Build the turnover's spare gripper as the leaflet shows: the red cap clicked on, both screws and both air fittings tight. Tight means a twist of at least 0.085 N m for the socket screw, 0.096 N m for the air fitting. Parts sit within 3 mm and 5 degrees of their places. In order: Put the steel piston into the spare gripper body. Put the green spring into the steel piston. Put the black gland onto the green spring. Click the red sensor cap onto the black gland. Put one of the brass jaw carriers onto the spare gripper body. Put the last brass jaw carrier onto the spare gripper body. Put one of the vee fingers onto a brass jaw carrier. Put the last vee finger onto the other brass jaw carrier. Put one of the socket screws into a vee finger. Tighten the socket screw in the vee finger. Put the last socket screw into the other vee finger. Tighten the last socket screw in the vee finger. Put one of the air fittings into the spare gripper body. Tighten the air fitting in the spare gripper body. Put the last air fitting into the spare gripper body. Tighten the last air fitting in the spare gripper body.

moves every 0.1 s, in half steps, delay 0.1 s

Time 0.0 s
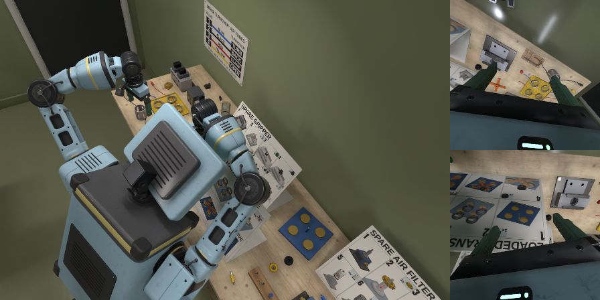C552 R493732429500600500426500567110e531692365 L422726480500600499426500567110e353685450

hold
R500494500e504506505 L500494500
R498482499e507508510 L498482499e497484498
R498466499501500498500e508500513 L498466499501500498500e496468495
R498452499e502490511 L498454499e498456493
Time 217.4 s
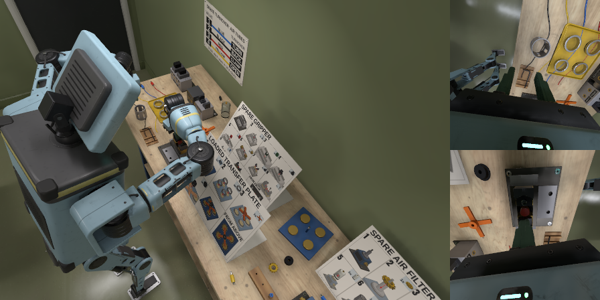C552 R460769476500600500425500434000e490711405 L401753516500600500586500551041e324705520

R500502500
R500498500500492500500
R500496500500452500500
R500496500500408500500
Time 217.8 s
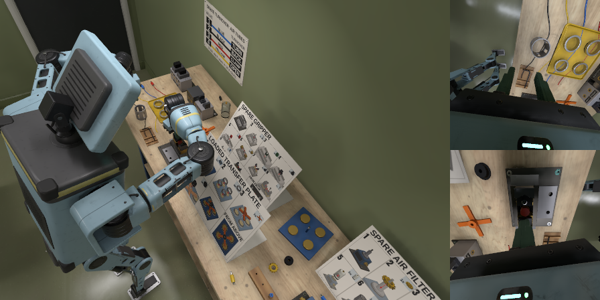C552 R460769476500600500436500423000e490711405 L401753516500600500586500551041e324705520

R500498500500386500500
R500500500500382500500
R500500500500382500500
R500500500501382498500
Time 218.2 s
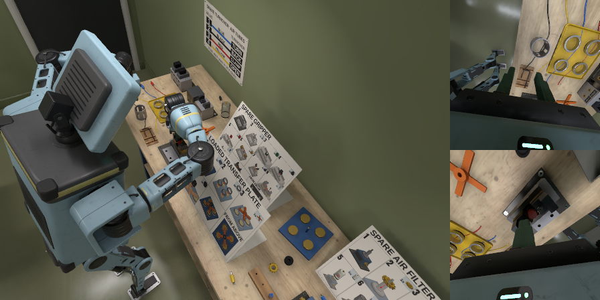C552 R460768476499600500507500400000e490711405 L401753516500600500586500551041e324705520

R500500500501384498500
R500500500500382500500
R500500500500382500500
R500500500501382498500
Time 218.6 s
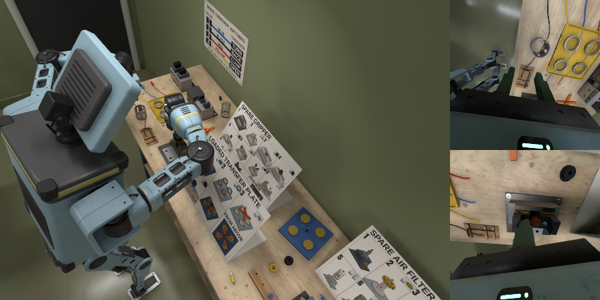C552 R460768476499600500582500442000e490710406 L401753516500600500586500551041e324705520

R500500500501382498500
R500500500500384500500
R500502500500382500500
R500502500500382500500
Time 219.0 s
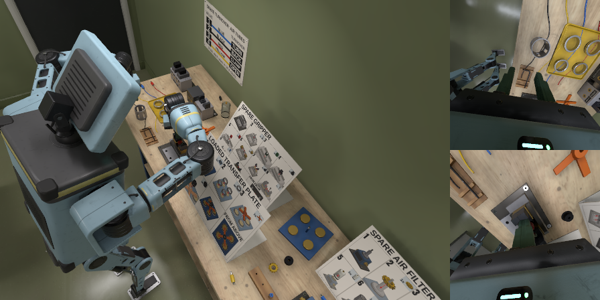C552 R460768476500600500593500538000e490710405 L401753516500600500586500551041e324705520

R500500500500382500500
R500500500500380500500
R500500500500380500500
R500500500500382500500
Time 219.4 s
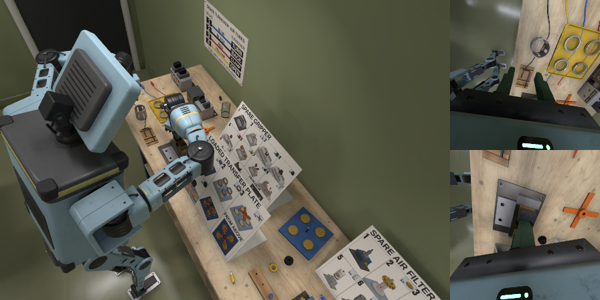C552 R460768476500600500528501596000e490710406 L401753516500600500586500551041e324705520

R500500500501382498500
R500500500501382498500
R500500500500384500500
R500500500500382500500
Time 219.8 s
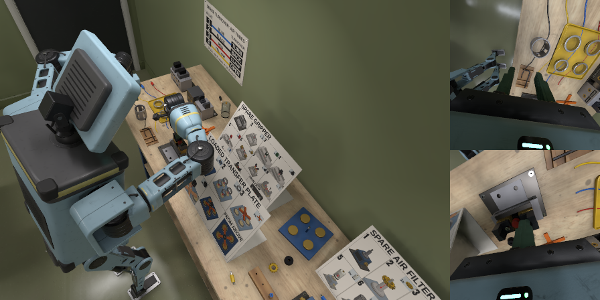C552 R460768476500600500453500588000e490710405 L401753516500600500586500551041e324705520

R500500500500382500500
R500500500500384500500
R500500500500380500500
R500502500501390498500
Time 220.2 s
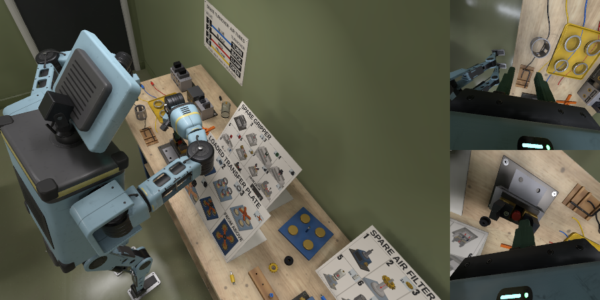C552 R460768476499600500402499519000e490710405 L401753516500600500586500551041e324705520

R500506500501432498500
R500510500500484500500
R500508500500546500500
R500506500500594500500
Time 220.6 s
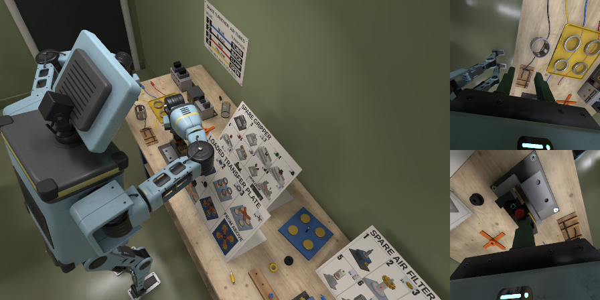C552 R460769476500600500400500493000e490710405 L401753516500600500586500551041e324705520

R500506500499614502500
R500506500499620502500
R500506500499622502500e499498502
R502506501499620502500
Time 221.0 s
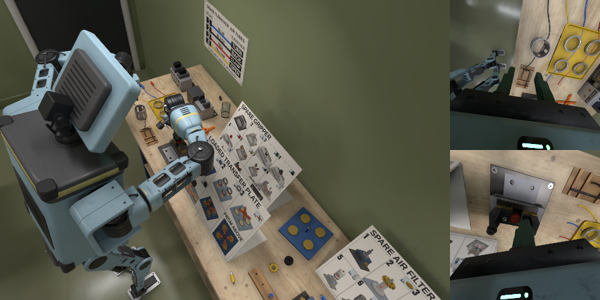C552 R460769476500600500422500563000e490711405 L401753516500600500586500551041e324705520

R502506501500620500500
R502506501500620500500
R502506501500618500500
R502506501500620500500
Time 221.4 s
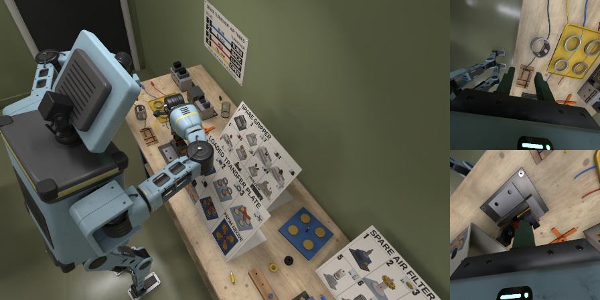C552 R460769476500600500500500600000e489710406 L401753516500600500586500551041e324705520

R502506501500620500500
R502506501500620500500
R502506501500620500500
R502506501500622500500
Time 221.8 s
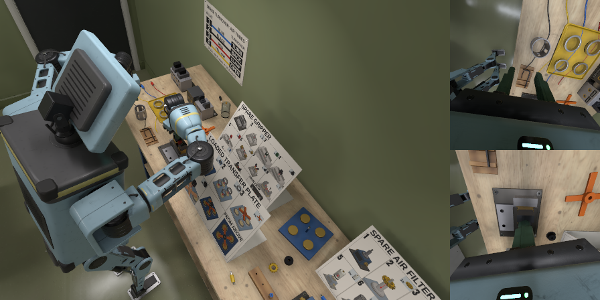C552 R460769476500600500578500563000e489711406 L401753516500600500586500551041e324705520

R502506501500620500500
R503506500500622500500
R503506500500622500500
R501506498500620500500
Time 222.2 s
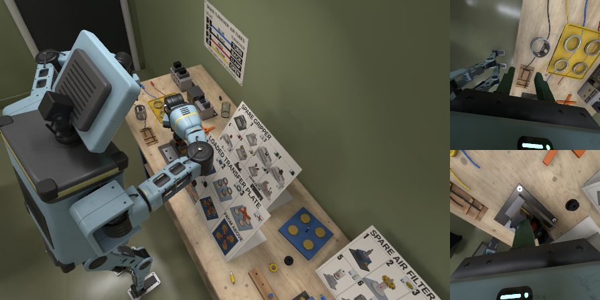C552 R460769476500600500598500478000e489711406 L401753516500600500586500551041e324705520

R500506500500620500500
R500506500500620500500
R500506500499620502500e503500500
R501506498499620502500
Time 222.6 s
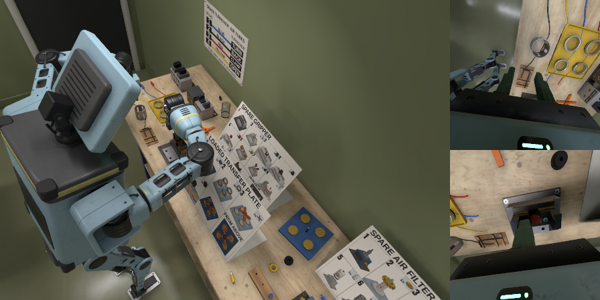C552 R460769476500600500545500411000e489712406 L401753516500600500586500551041e324705520

R501506498500620500500
R500506500500620500500
R500506500499620502500
R500506500499612502500
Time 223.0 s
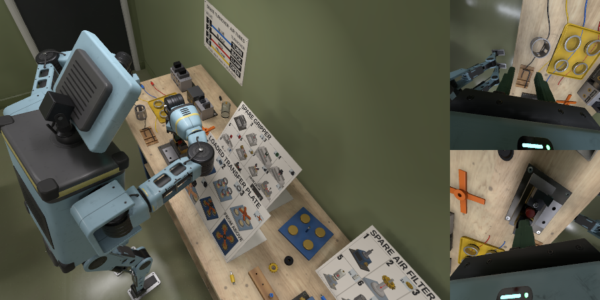C552 R460769476500600500449500414000e490712406 L401752516500600500586500551041e324706520

R500506500500572500500
R500506500500526500500
hold
hold
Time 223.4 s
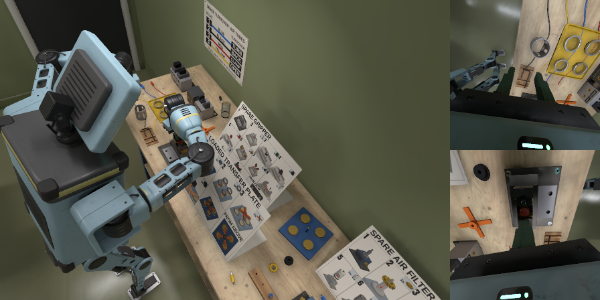C552 R460769476500600500425500434000e490712405 L401753516500600500586500551041e324706520

R500502500
R500498500500492500500
R500496500500452500500
R500496500500408500500
R500498500500388500500
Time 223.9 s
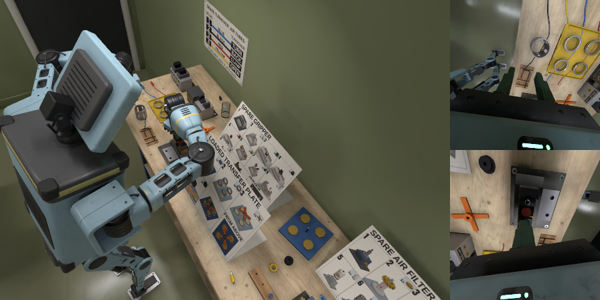C552 R460769476500600500453500412000e490712405 L401753516500600500586500551041e324706520

R500500500500382500500
R500500500501382498500
R500500500501384498500
R500500500500382500500
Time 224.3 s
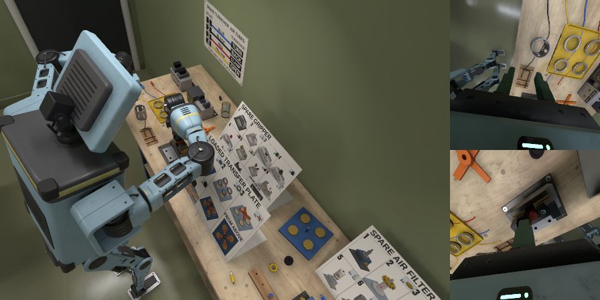C552 R460769476500600500539500408000e490711405 L401753516500600500586500551041e324706520

R500502500500382500500
R500502500500382500500
R500500500500380500500
R500500500501382498500
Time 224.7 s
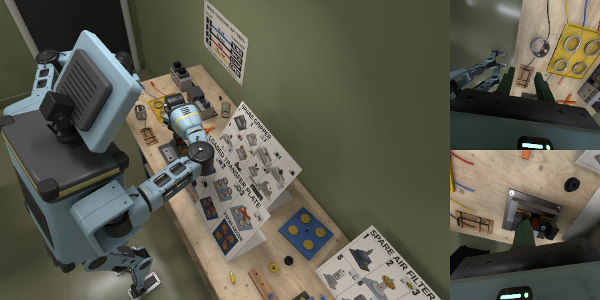C552 R460769476500600499596500473000e490711406 L401753516500600500586500551041e324706520

R500500500501384498500
R500500500500382500500
R500500500500382500500
R500500500500384500500
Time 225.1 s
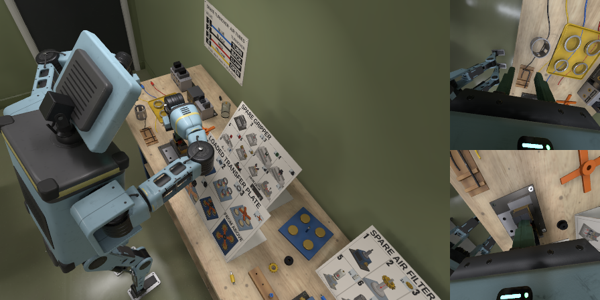C552 R460769476500600500582500557000e490711406 L401753516500600500586500551041e324706520

R500500500500382500500
R500500500500382500500
R500500500500382500500
R500500500500382500500
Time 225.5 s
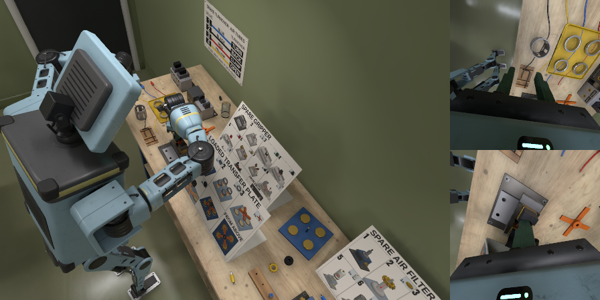C552 R460769476500600500507500600000e490711406 L401753516500600500586500551041e324706520

R500500500500382500500
R500500500501382498500
R500500500501382498500
R500500500500382500500
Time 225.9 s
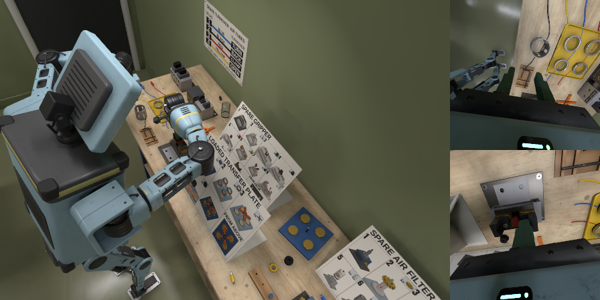C552 R460769476500600500427500568000e490710406 L401753516500600500586500551041e324706520

R500500500500382500500
R500500500500380500500
R500502500500390500500
R500506500500432500500
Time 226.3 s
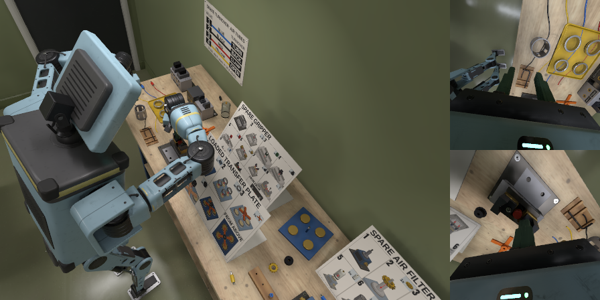C552 R460769476499600500401499488000e490710405 L401753516500600500586500551041e324706520

R500510500500484500500
R500508500500546500500
R500506500500594500500
R500506500500616500500
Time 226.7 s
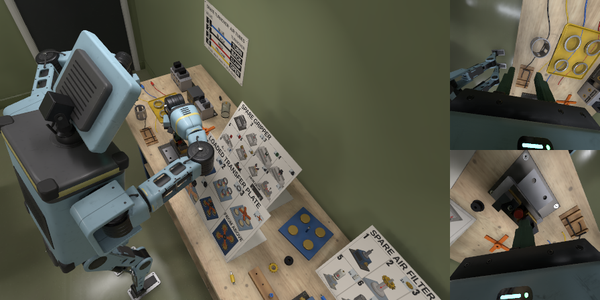C552 R460769476499600500400499502000e490711405 L401753516500600500586500551041e324706520

R500506500499620502500
R500506500499620502500
R500506500499620502500e497498500
R502506501500620500500
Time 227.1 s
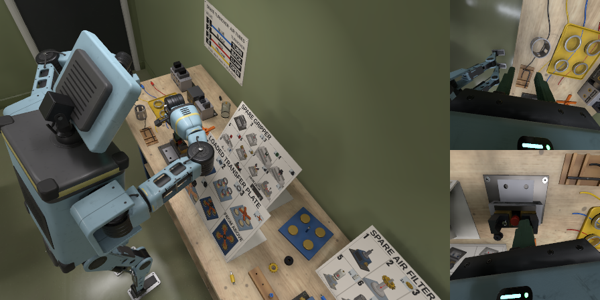C552 R460769476499600500447500585000e490711405 L401753516500600500586500551041e324706520

R502506501500622500500
R500506500500622500500
R500506500499620502500
R500506500499618502500
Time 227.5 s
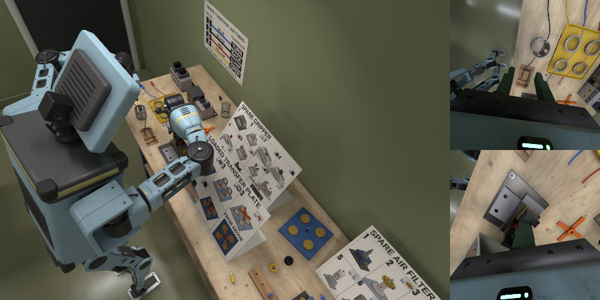C552 R460769476500600500534500594000e489711406 L401753516500600500586500551041e324705520

R500506500500618500500
R500506500500620500500
R502506501500620500500
R502506501500620500500
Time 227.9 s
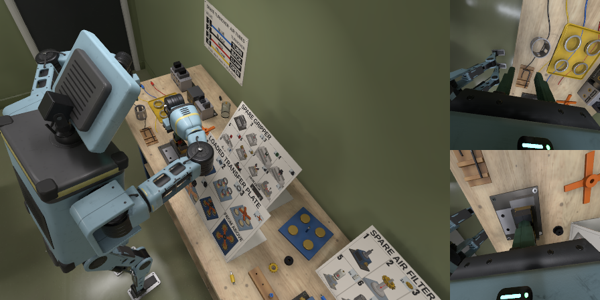C552 R460769476500600500590500544000e489711406 L401753516500600500586500551041e324705520

R502506501500620500500
R502506501500620500500
R502506501500620500500
R502506501500620500500
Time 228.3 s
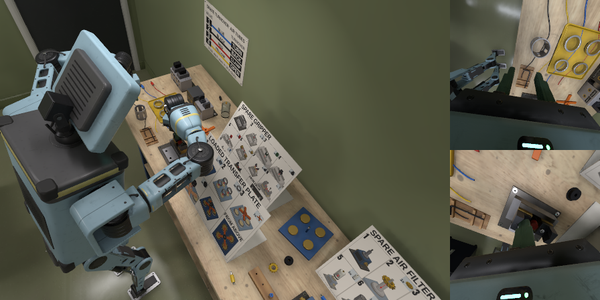C552 R460769476500600500590500457000e489712406 L401753516500600500586500551041e324705520

R502506501500618500500
R502506501500620500500
R503506500500620500500
R503506500500620500500
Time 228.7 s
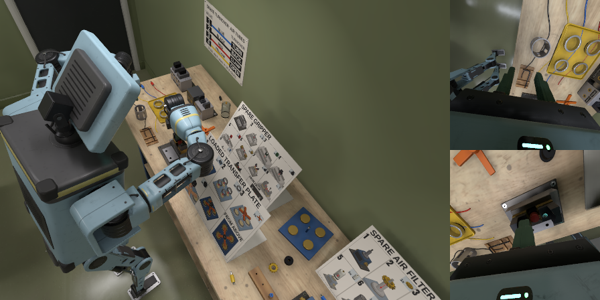C552 R460770476500600500513500401000e489713406 L401753516500600500586500551041e324705520

R501506498500620500500
R501506498500620500500
R501506498499612502500e501500498
R500506500499570502500
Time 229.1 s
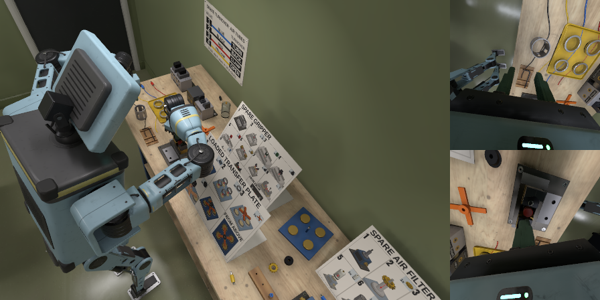C552 R460770476500600500440500420000e489714405 L401753516500600500586500551041e324705520

R500506500500526500500
hold
hold
R501502498
R501498498500492500500
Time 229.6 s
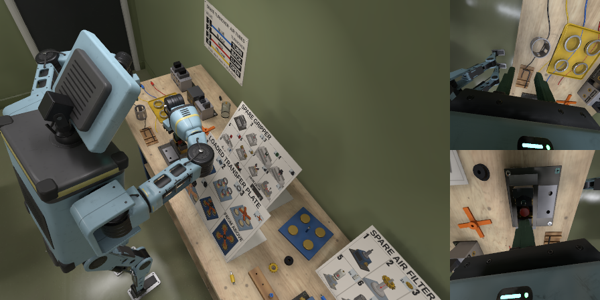C552 R460770476500600500425500434000e489714405 L401753516500600500586500551041e324705520

R500496500500452500500
R500494500500408500500
R500498500500386500500
R500500500500380500500
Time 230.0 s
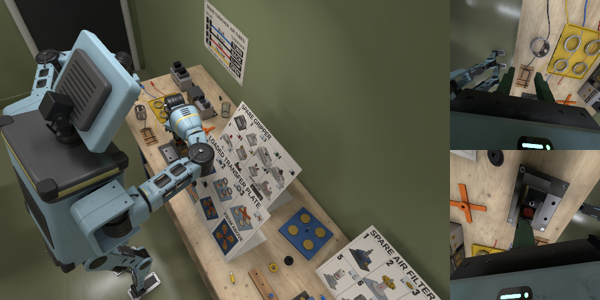C552 R460769476500600500474500404000e490713405 L401752516500600500586500551041e324705520

R500500500500382500500
R500500500501382498500
R500500500501382498500
R500500500500384500500
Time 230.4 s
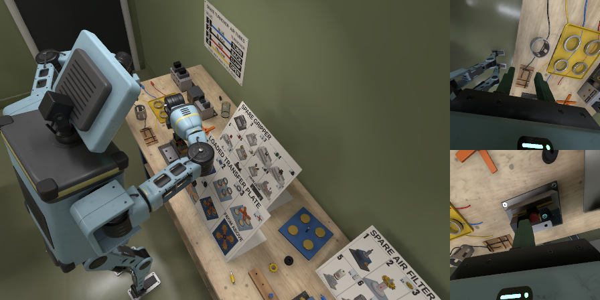C552 R460769476500600500558500419000e490712405 L401753516500600500586500551041e324705520

R500500500500382500500
R500502500501382498500
R500500500501384498500
R500500500500382500500
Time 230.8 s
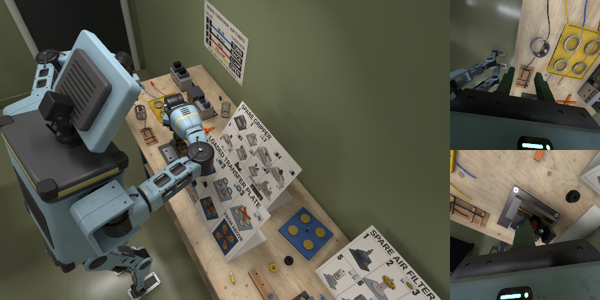C552 R460769476500600500600500494000e490711405 L401753516500600500586500551041e324705520

R500500500500382500500
R500502500500382500500
R500500500500382500500
R500500500500384500500
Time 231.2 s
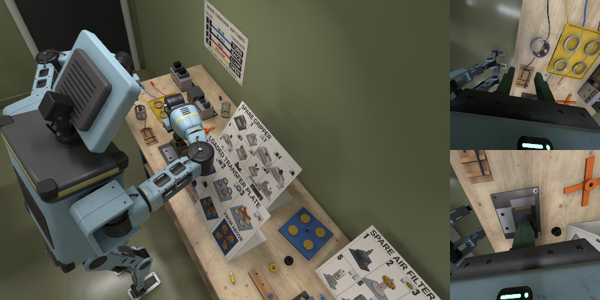C552 R460769476500600500575500567000e490711405 L401753516500600500586500551041e324705520

R500500500500382500500
R500502500500382500500
R500500500500384500500
R500500500500380500500
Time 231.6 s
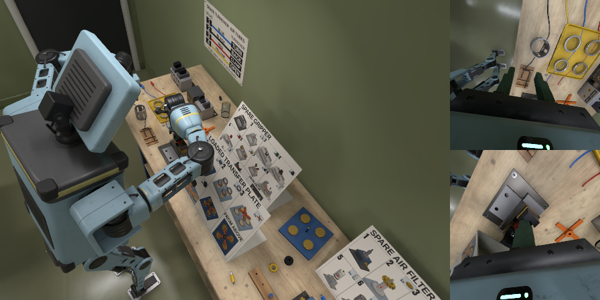C552 R460769476500600500485500599000e490711405 L401753516500600500586500551041e324705520

R500500500500380500500
R500500500500384500500
R500500500501382498500
R500500500501382498500
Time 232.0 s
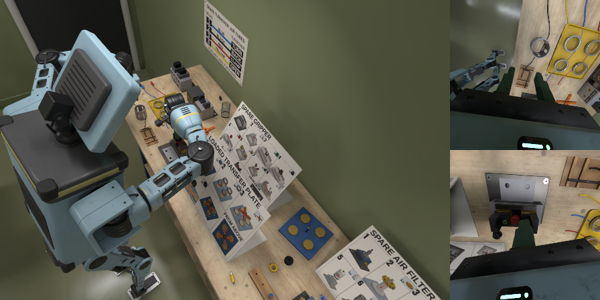C552 R460769476500600500420500560000e490711405 L401753516500600500586500551041e324705520

R500500500500382500500
R500502500500390500500
R500506500500430500500
R500510500500482500500
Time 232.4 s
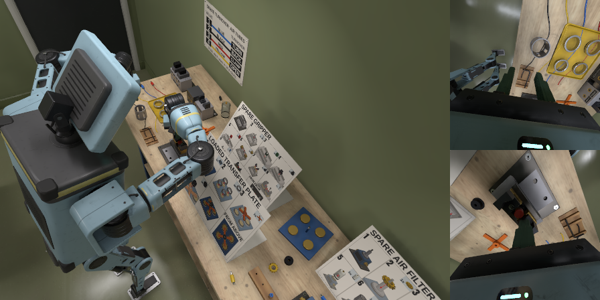C552 R460769476499600500402499479000e490711405 L401753516500600500586500551041e324705520

R500508500500546500500
R500506500500594500500
R500506500499616502500
R500506500499620502500
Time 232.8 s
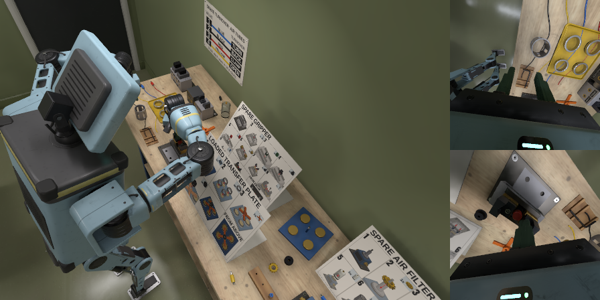C552 R460770476500600500406500534000e490711405 L401753516500600500586500551041e324705520

R500506500500620500500
R502506501500620500500
R502506501499620502500
R502506501499620502500
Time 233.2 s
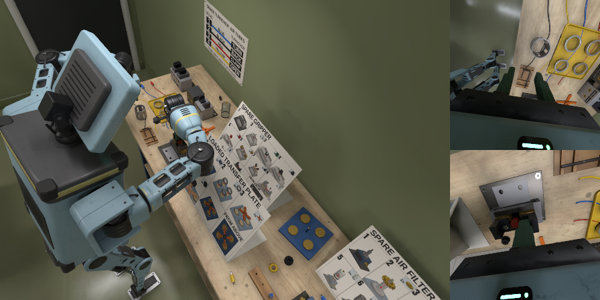C552 R460770476499600500467500594000e490712405 L401753516500600500586500551041e324705520

R502506501500622500500
R502506501500620500500
R502506501500620500500
R502506501500620500500
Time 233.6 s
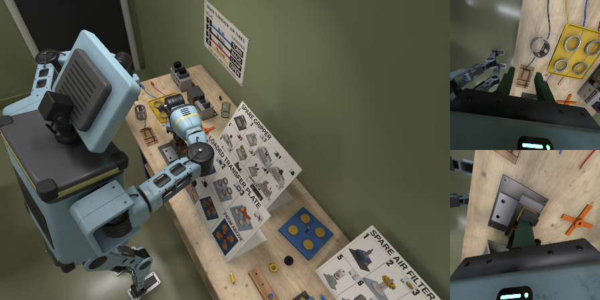C552 R460770476500600500553500585000e489713405 L401753516500600500586500551041e324705520

R502506501500620500500e502498501
R500506500500618500500
R500506500500620500500
R501506498499620502500
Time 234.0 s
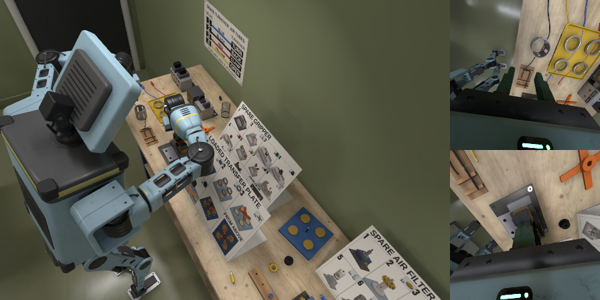C552 R460770476500600500599500512000e490712406 L401753516500600500586500551041e324706520

R500506500499620502500
R500506500500620500500
R500506500500622500500
R500506500500618500500
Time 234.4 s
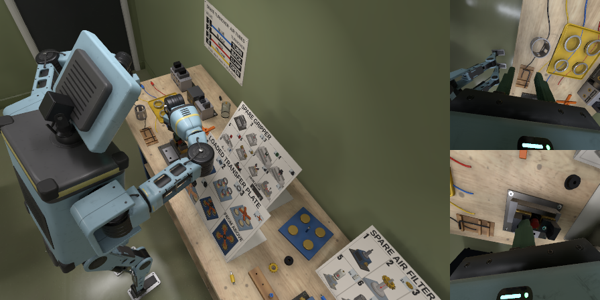C552 R460770476500600500579500439000e490713405 L401753516500600500586500551041e324706520

R500506500499620502500
R500506500499620502500
R500506500499620502500
R500506500500620500500
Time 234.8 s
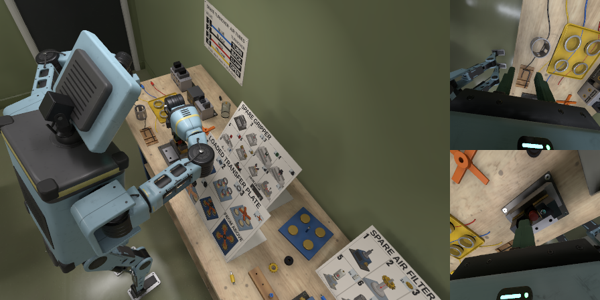C552 R460770476499600500502500400000e490714405 L401753516500600500586500551041e324706520

R500506500500620500500
R500506500499612502500
R500506500499570502500
R500506500500526500500
